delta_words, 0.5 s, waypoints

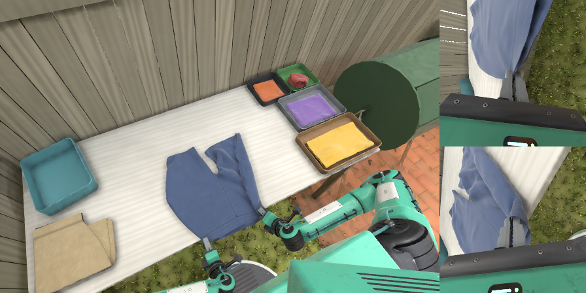R 203 1002 302, -32 69 65, 75 60 -27, 3. L -37 1053 186, -34 49 81, 22 87 -44, 3. Base. Camera 1067, 2 85 53, 100 -2 0

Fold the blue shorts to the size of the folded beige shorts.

R left 75 up 23 near 38 tipaway 3 tipleft 2 close 1 L down 1 tipaway 1 tipleft 1 close 1 B500500500
